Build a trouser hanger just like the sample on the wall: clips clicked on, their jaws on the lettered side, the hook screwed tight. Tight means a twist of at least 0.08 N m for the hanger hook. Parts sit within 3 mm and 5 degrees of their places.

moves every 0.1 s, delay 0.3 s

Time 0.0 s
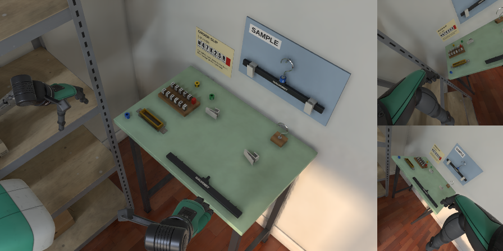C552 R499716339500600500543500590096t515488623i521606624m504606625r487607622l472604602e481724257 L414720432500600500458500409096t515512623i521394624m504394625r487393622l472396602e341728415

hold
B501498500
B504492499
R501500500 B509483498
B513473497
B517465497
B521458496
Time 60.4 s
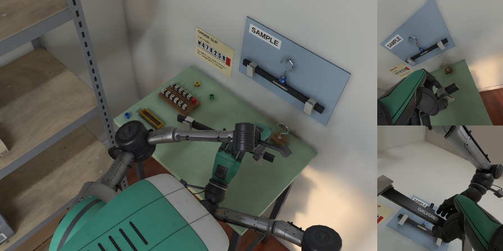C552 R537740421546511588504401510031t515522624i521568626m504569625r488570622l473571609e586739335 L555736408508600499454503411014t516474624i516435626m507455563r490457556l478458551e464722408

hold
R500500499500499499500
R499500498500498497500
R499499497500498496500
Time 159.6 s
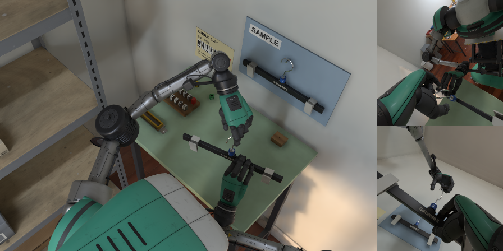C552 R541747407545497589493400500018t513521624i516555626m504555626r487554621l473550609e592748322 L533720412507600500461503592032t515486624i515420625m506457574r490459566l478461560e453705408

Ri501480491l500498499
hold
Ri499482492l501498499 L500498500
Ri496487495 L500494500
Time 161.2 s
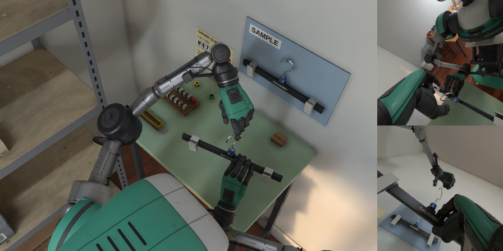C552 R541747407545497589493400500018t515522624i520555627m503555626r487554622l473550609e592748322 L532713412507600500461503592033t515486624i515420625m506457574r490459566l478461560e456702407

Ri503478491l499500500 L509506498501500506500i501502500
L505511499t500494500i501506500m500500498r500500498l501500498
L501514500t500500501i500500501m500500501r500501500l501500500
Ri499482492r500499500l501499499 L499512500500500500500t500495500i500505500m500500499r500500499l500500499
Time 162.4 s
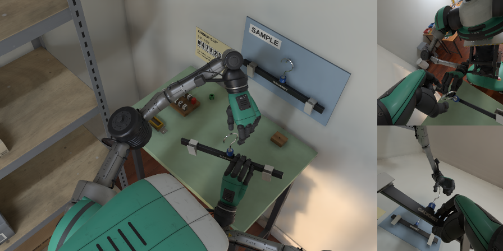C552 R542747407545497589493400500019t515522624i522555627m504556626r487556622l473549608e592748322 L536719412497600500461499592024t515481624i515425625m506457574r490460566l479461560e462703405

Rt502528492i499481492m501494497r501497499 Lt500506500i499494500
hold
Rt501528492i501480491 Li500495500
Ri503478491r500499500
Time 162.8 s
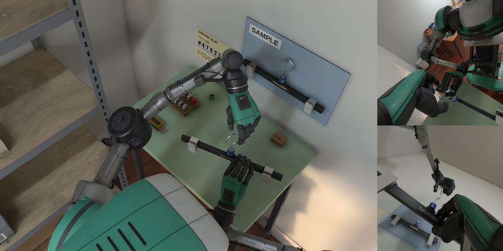C552 R542747407545497589493400500018t515522624i520555627m503555626r487555622l473549609e592748322 L536719412497600500461499592025t515481624i515425625m506457574r490460566l479461560e462703405

hold
hold
Ri501480492r500498499l501500500
hold
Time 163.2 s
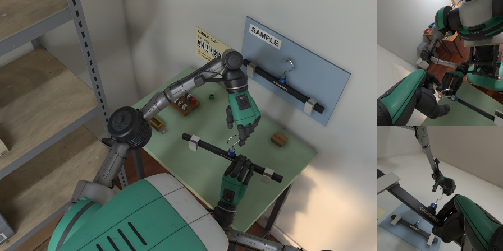C552 R542747407545497589493400500018t514521624i518555626m503555626r487554622l473549609e592748322 L536719412497600500461499592033t515486624i515419625m506457574r490460566l479461560e462703405

L500499499
L500496499
Ri501480491l499501500 L500491500
L500485500
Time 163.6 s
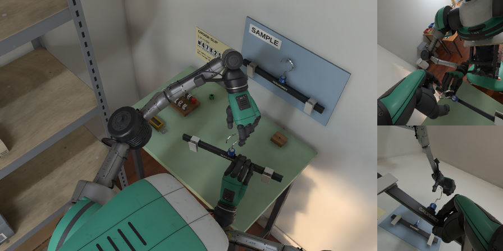C552 R542747407545497589493400500018t514521624i518554627m503555626r487554622l474550609e592748322 L536719412497600500461499592033t515486624i515419625m506457574r490460566l479461560e462703405

L500483499
Ri498484493m501495498l501499500 L501485499
Ri498485494 L500490500
hold
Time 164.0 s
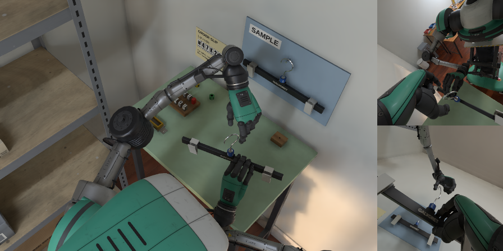C552 R541747407545497589493400500018t513521625i522553626m503554626r487555622l473551609e592748322 L536715412498600500461499592033t515486624i515419625m506457574r490460566l479461560e464701403

Ri500482492
Ri498484493
hold
hold
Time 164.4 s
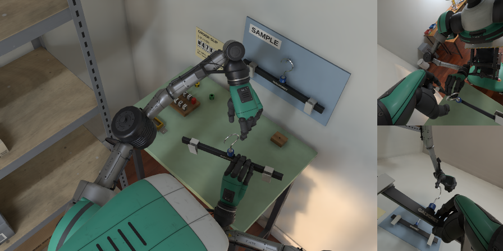C552 R542747407545497589493400500019t514521625i522554626m504555626r487555622l474551609e592748322 L536711412498600500461499592033t515486624i515419625m506457574r490460566l479461560e466699402

L496501500500500497500t501494500i500505500e488500505
L492503500499499495500
L490508501499499494500t500495500i500505500
Rt504530491l499499500 L491508500499500494500t500498500i500502500
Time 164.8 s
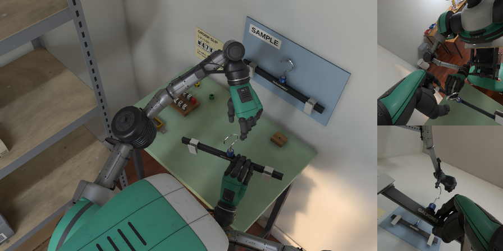C552 R542747407545497589493400500019t514521625i521554626m504555626r487555622l474551609e592748322 L536711412498600500461499592033t515486624i515419625m506457574r490460566l479461560e466699402

L494513499499500496500t500494499i500506499m500500499r500500498l500500499
L498514498t500499500i500501500m500500501r499500500l500501500
L501513499t500495499i500506499m500500499r500500499l500500499
L501510500t500503501i500498501m500500501r500500501l500500501
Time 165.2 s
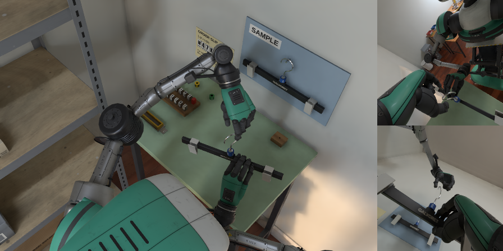C552 R541747407545497589493400500019t514521625i521554626m504555626r487555622l473551609e593749322 L533715412506600499461503592025t515481624i515425625m506457574r490460566l479461560e457701406

hold
Ri498483493l501498499 L500501500
Lt500501500
hold
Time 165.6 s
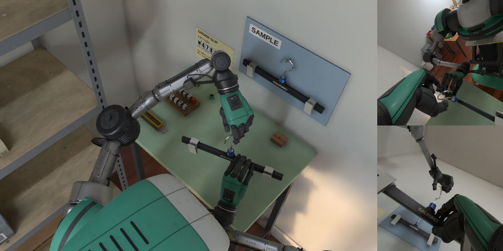C552 R542747407545497589493400500018t514521624i521554626m504555626r487555622l473550609e592749322 L533720412507600499461504592021t515478624i515428625m506457574r490460566l478461559e454705408

Ri500480492l501500500
hold
hold
Rt502529492i500481492l499500500 L504498498501475504500t500505500i500495500
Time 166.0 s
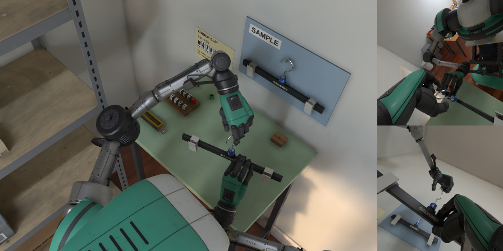C552 R542747407545497589493400500018t515522624i519555627m504555626r487554622l473549609e592749322 L533720412507600499461504592024t515480625i515426626m506457574r490460566l478461560e454705408

L507497498501450506500t500506500i500494500e465490505
L505497498501439504500e452487503
Ri502478490 L501497499500438501500e451483498
L500498499500438499500e457480494
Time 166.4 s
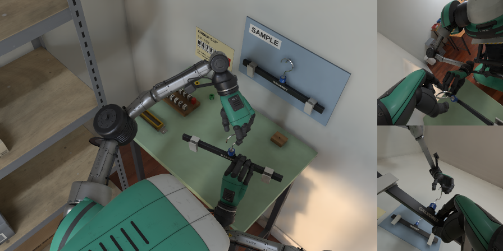C552 R542747407545497589493400500018t514522624i518555627m504555626r487554622l473550609e592749322 L534720412503600500441501581027t515482625i515423626m506457574r490460566l478461560e452705409

Ri501480491 L500501500500439498500e468476490
Ri498486494l501499499 L501498499501441498500e481469485
Rt503531491i497488495l501498499 L500500499500441498500e496467483
L501499499500439499500e511465480
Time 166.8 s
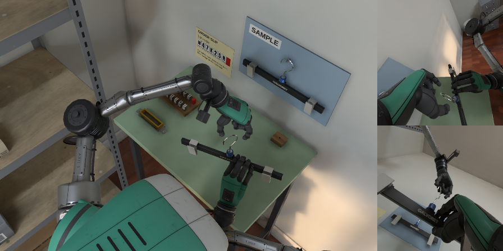C552 R541747407545497589493400500019t514520625i523552626m504554626r487554622l473551609e592749322 L535719412499600501400499506033t515486625i515420626m506457575r490460566l478461560e434698408

Ri498486494l501499500 L501498500501438499500e526463478
L500500500501437500500e538467476
L500498500501437500500e546472474
L499500500501437500500e553481474
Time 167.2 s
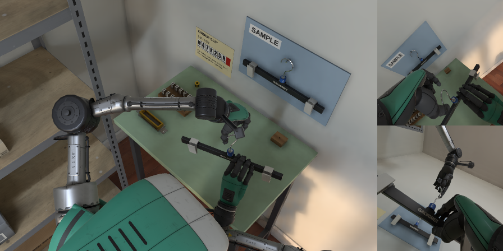C552 R541747407545497589493400500019t514521625i522554626m504554626r487554622l473550609e592748322 L535719412500600500429500429033t515486625i515420626m506457575r490460566l478461560e431685402

L500499500501437500500t500496500i500502500e556489474
L500499500501437501500t500491500i500507500e557499476
L499499499501440501500t500486500i500512500e554507479
L499500499501477501500t500488500i500513500e521502490
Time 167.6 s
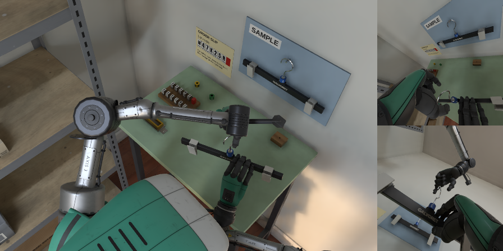C552 R541747407545497589493400500019t514521625i523554626m504554626r487555622l473551609e592749322 L535719412501600500510500401033t515486625i515420626m506457575r490460566l478461560e448674392

L500500500500524501500t500496500i500507500e480494505
L498499500500554501500t500496499i500506499m500500499r500500499l501500499e453492516
L497498499500562500500t500498500i500504500m500499500r499500500e445499522
L499499499500563500500t500498499i500504499m500499500r499500500e444510525
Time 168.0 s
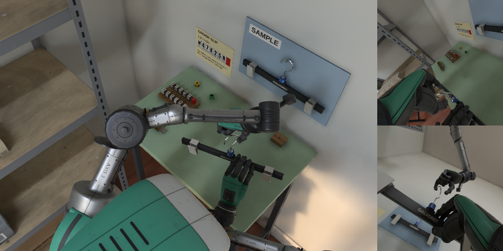C552 R542747407545497589494400500019t514521625i523554626m504554626r487555622l473551609e592749322 L535719412500600501559501419013t515473625i515432626m506457575r490460566l478461560e466675385

L501499499500563500500t501494498i501507498m500500498r500500499l500500499e447519526
Rt504530491 L501500499500564500500t500498500i500501500m500501500r501500500l500500501e453528526
L500499500500563500500t500498500i500503500l501500500e461533524
L499500500500562500500t500497499i500504499m500500498r500500498l500500499e473536522
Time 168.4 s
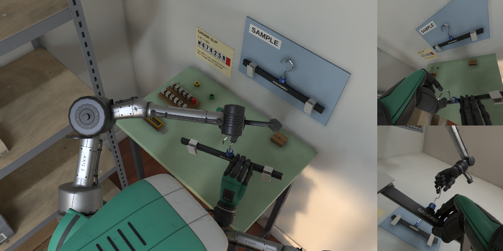C552 R541747407545497589493400500019t514521625i523554626m504554626r487555622l473551609e592748322 L535719411499600501476501403009t515470624i516437625m506456574r489460566l479461559e446674393

L500500500500561500500t500496499m500500497r500500497l500500497e487536520
L500499501500560500500t500496499i501505499m500500497e501535518
L500500501499560500500t499497499m500500497r500500497l501500497e515532516
L500500501499561500500t499497499i501503499m500500497l501499498e528527512
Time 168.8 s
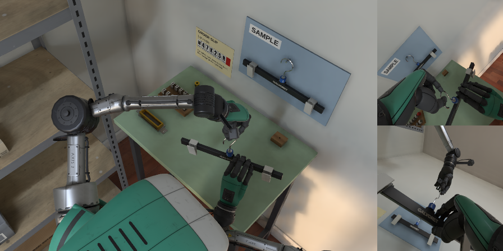C552 R541747407545497589493400500019t515521625i523554626m504554626r487555622l474551609e592749322 L535719411499600502410500457003t516467623i516441624m507457572r490460564l479461558e431686402

R500499500 L500499500500493500500t497507503i499493502m500500502r500499503l500500503
R500502499500500500500 L500502499500468500500t497509503m500500505l499500503
Lt496510503
Ri497484494m500494497r501496498l499498499 Lt496507501r500500502l500500502
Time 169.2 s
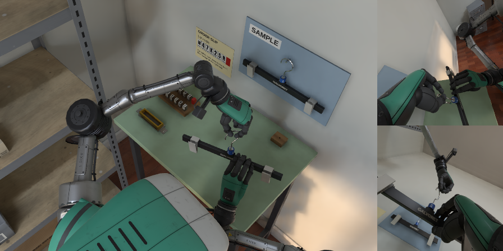C552 R542747407545498589493400501018t515521624i523554627m504555626r487555622l474551609e592748322 L535719412500600502406499534000t518462622i517446623m507457569r490460561l479460555e435698408

Lt497506501l501500501
hold
Lt498510500i499494500
Lt498515499i499488499
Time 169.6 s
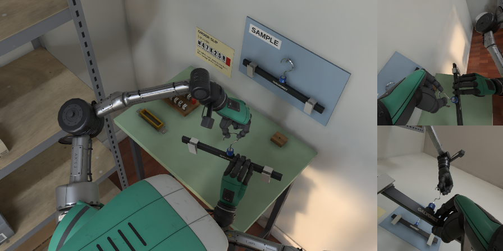C552 R541747407545498589493400501018t515521624i523554627m503555626r487555622l474551609e592749322 L535719411499600502400499502008t515470625i516438626m507457574r490459566l478461559e431695407

R499499499i496483492r500497499 Lt499521498i499483500
L500500500t501514499i500487500
Lt502503500
Rt502528491i502479491 Lt502496501
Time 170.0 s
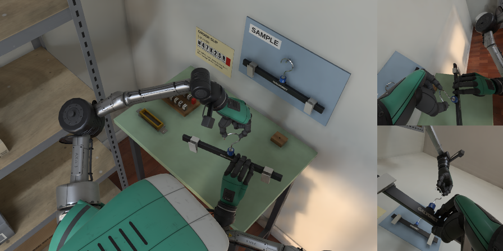C552 R542747407545498589493400501018t516521624i523555627m503555626r487554622l473551609e592749322 L535719411499600502400499502024t513482625i515430625m507457574r490459566l479461559e431695407

L500499499t501495500
L500497499
L500491499500499500500
Rt502529492i500481492 L500485500500496500500t500498500i500502500
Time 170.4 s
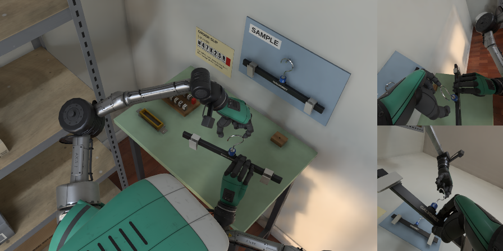C552 R542747407545497589493400501018t515522624i518555626m503554626r487553621l473550609e592749322 L535719412499600502400499502036t515489625i515420626m507457574r490459566l479461559e431696407

L500486500500485500500t500496500i500504500
L500491500500472500500t500499500i500502500
Rt501528492i503479491 L500496500500461500500t500494499i500506499m500500499r500500499l500500499e496476486
L500498500500455499500t500501500i500501500m499500500r499500500l500501500e501472483
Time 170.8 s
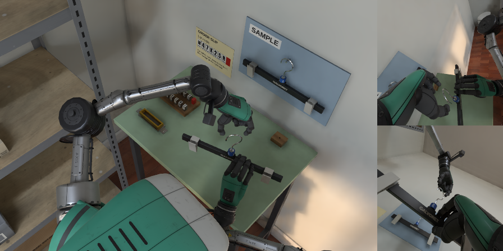C552 R542747407545498589493400501018t515522624i518555626m503554626r487553622l473550609e592749322 L535715412499600502400499497033t515486624i515420626m507457574r490459566l479461559e432694406

L500499500500453499500t500495500i500505500r500500499l500500499e509472482
L500499500501452500500t500500501i500499500m500500501r500500501l500500501e517472481
L500500500500452500500i500499500e525474480
Ri501480492 L500500500500452500500t500501500e531477479
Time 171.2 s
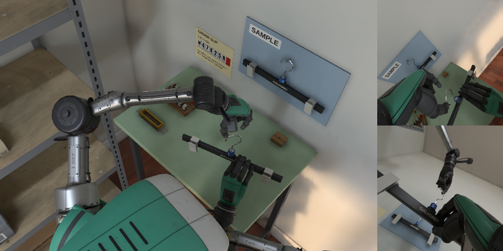C552 R541747407545498589493400501018t514521624i518555626m503555626r487554622l473550609e592749322 L535714412499600501417499444027t515483624i515425625m506457574r490459566l479461559e431686402

L500500501500452500500e536481479
L500500500500453501500e539486480
L500500500500461501500e535492483
L501500499500471500500
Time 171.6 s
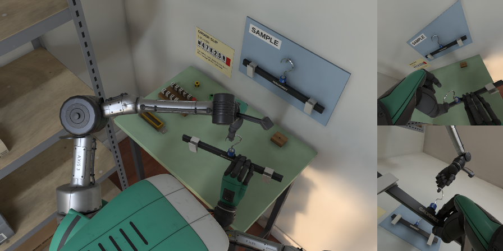C552 R542747407545497589493400501018t514521624i519555626m503555626r487554622l473550609e592749322 L535714412499600500471499404027t515482624i515424625m506457574r490459566l479461560e440675394

L500500500500484500500
L499500500500494501500
L499500499500499501500
L500500499
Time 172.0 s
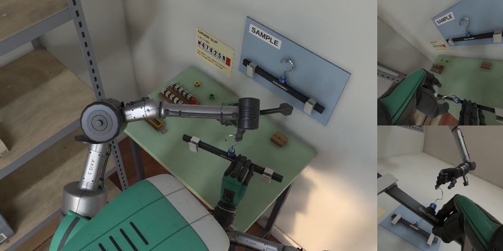C552 R542747407545498589493400501018t514521624i519554627m503555626r487554622l473550609e592749322 L535714412500600499521499402027t515483624i515424625m506457574r490459567l479461560e453671387

hold
hold
hold
hold
Ri500481492r500499500l499500500
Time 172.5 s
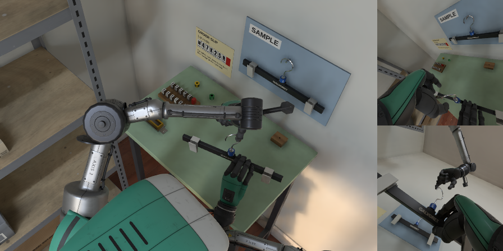C552 R542747407545497589493400501018t514521624i519554627m503555626r487554622l473550609e592749322 L535714412499600499523500403027t515483624i515424625m506457574r490459567l479461560e455671386

hold
Ri498484493
Rt502531491i494494497r501495498l501499500
hold
Ri497487495
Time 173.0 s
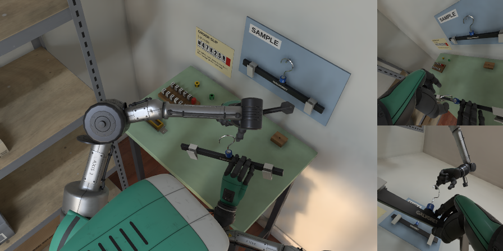C552 R542747407545497589493400501018t513519625i527550625m503554626r486557623l472550609e592749322 L535714412499600499523500403027t515483624i515424625m506457574r490459567l479461560e455671386

Rt502528492i497483493
hold
hold
L499503500t500496500i500504500
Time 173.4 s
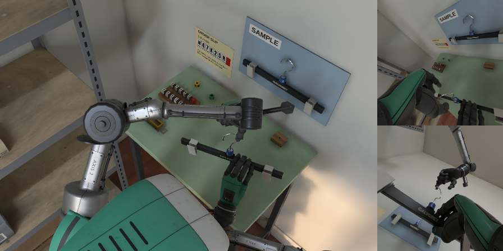C552 R542747407545497589493400501019t514522624i522555627m503556626r486556623l473550609e592749322 L535714412499600499523500403027t515483624i515424625m506457574r490459567l479461560e455671386

L499506500m500500499r500500499l500500499
L499510499t500498500i500502500m499500500l501500500
L500513499t500497500i500503500m499500500
L500512499t501492499i501508499m500500498r500500498l500500499
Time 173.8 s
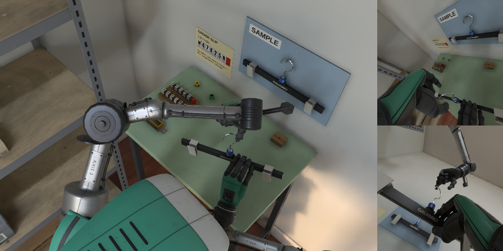C552 R542747407545497589493400501019t514522624i522554627m503556626r486556623l473550609e592749322 L535715412499600499523500403025t515481624i515426625m506457574r490459567l479461560e455671387

L500509499t500498500i500503500m501500500r500501500l499500500
Lt500502500i500498500r500500501l499500500
Ll500500501
hold
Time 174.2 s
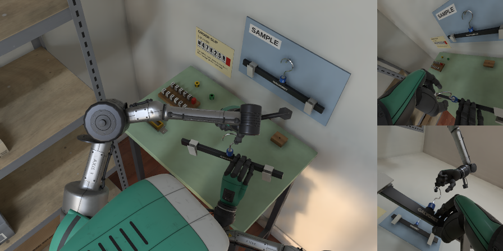C552 R542747407545498589493400501019t514522624i522554627m503556626r486556623l473550609e592749322 L535719412499600499523500403016t516475624i516431625m506457573r490459565l479461559e455673388

Lt500496500i500505500l501500500
Li500505500
Rt502528492m501493496r501494498 Lt500495500
Lt500496500i500505500
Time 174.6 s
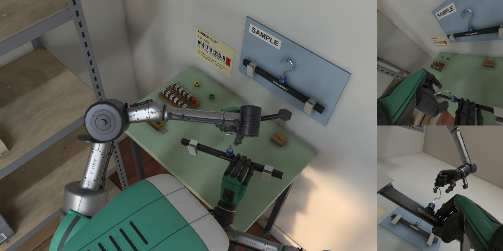C552 R542747407545497589493400501019t514522624i522554627m503556626r486556623l473550609e592749322 L535720412499600499523500403021t515479624i515428625m507457574r490459566l478461560e455673388

Lt500496500m499500500
Li500505500
Lt500496500i500505500
Li500505500
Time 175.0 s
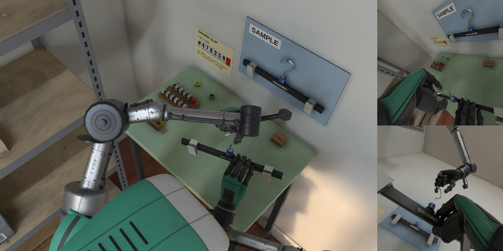C552 R542747407545497589493400501018t514521624i522554626m503555626r486555623l473550609e592749322 L535720412499600499523500403012t515473624i516434626m507457574r490459566l479461560e455673388

Lt499496500i500505500
Lt499496500i500506500
Ri497483493r501494497 Lt500496500i501506500
Lt500496500i501506500
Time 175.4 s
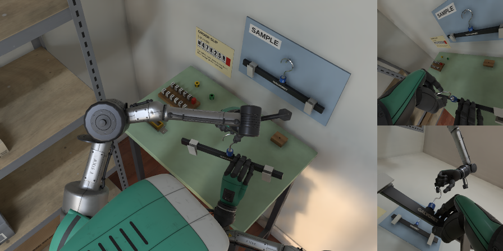C552 R542747407545497589493400501018t514521624i522554626m503555626r486555623l473550609e592749322 L535720412499600499523500403005t516469624i516440626m506457574r490459566l479461560e455673388

Lt500496500i501506499
Ri500481492m501494497 Lt500496500
Lt500496500
Rm501494498r501497499 Lt500495500
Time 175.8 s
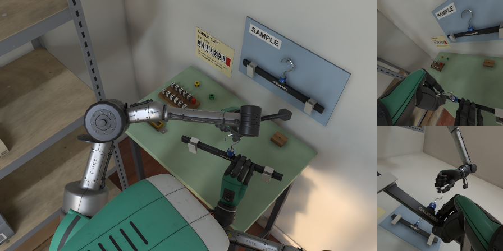C552 R542747407545497589493400501018t514522624i519555627m503555625r486554622l473549609e592749322 L535720412499600499523500403000t515464624i516446626m506457574r490459566l479461560e455673388

Lt500495500i500499500
Lt501495498i501505498r500500499
Lt501491496i502511496m501500497r500500497l500500498
Lt502488495i503516494
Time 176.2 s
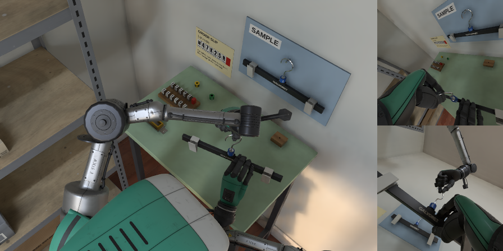C552 R542747407545497589493400501018t514521624i519555626m503555626r487554622l473549609e592749322 L535720412499600499523500403000t515461625i517448625m506457574r490459566l479461560e455673388

Lm500500497r500500497l501500497
Rt500515497i501490496m501497498r500498499 Li500512495m500500497r500500497
Rt499500500i500499500m500501500r500501500 Lt501488495m500500497l501499497
Rt500499500i500501500l500501500 Lm500500497r500500497
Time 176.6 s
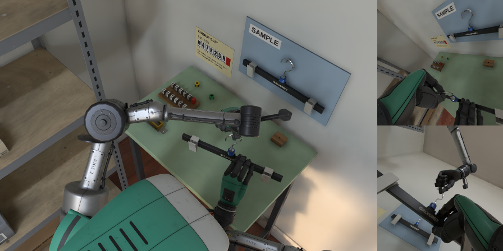C552 R542747407545497589493400501018t515522624i519555627m503555626r487554622l473550609e592749322 L535720412499600499523500403000t516458624i521452625m507457571r490459564l479461558e455673388

Rt500498500i499501500m500501500r500502500l500502500 Lt504488495m500500497l500500498
Rt500498500i499502500m500502500r500502500l500503500 Lt505488496i502510496m500500497r499500497l500500498
Rt500497499i499502499m500503499r500503500l500504500
Rt500495499i500512499m500512499r501508499l499512500 Lt505488496m500500497r500499497l500499498
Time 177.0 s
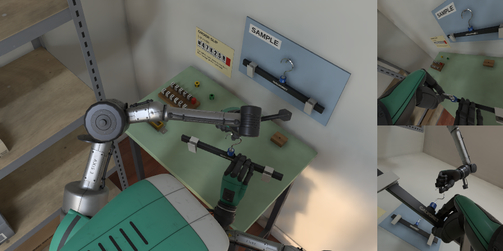C552 R542747407545497589493400501022t515520625i519557627m503556626r487555622l473550609e592749322 L535720412499600499523500403000t513458623i517452624m506457568r491460560l479460555e455673388

Rt500493500i501518498m500516499r501512499l499522500
Rt500496500i502517498m501514500l499519501
Rt500500501i502508499r500511500l500513500 Li501512495m500499499r499499499l500499499
Rt501504500i502501500l500506500
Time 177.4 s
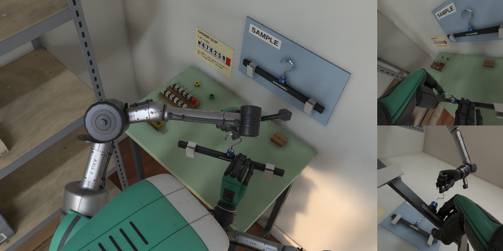C552 R542747407545498589493400501033t515516624i518564626m503564625r487561622l473559609e592749322 L535720412499600499523500403000t515458623i518452625m506457564r490459558l479460552e455673388

Rt501505500i501498501r500505500
R500500500t500505500 Li502511495m500499500r500498499
R499502500t500503500
R499503500
